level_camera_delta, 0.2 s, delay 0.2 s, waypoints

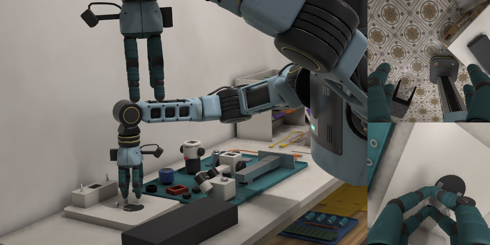R -167 515 1562, -1 100 0, -8 -1 -100, 0, tips 19 -2 130, 19 7 131, -19 5 131, -19 -4 131. L -68 137 946, 0 100 0, -11 0 99, 112, tips 19 66 131, 19 -66 131, -19 -66 131, -19 66 131. Base. Camera 567, -1 20 98, 100 5 0

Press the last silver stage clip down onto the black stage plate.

R500491500500501499500t499523484i500463471m500463470r500538469 L499500501 B500500500
